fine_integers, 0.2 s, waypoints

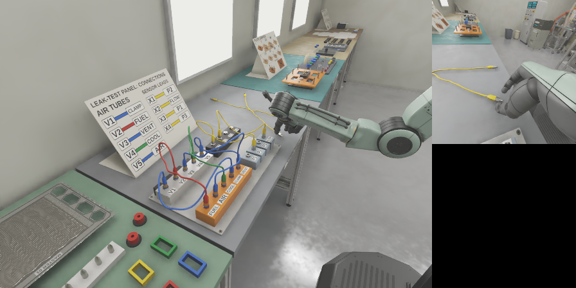R 616 -102 893, 38 -28 -88, -56 -83 2, 16, tips 19 31 149, 21 81 150, 8 52 90, -13 48 80. Base. Camera 374 808 1410, 45 -70 -55, -85 -53 -2
61610,-10178,89329,27727,-8486,6843,1645,1938,3099,14855,2053,8086,15004,819,5222,8969,-1332,4843,7960,0,0,0

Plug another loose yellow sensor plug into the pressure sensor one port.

62373,-11004,88723,27652,-8759,6908,1680,1954,3060,14855,2041,8108,15003,815,5216,8972,-1335,4810,7911,9,0,0
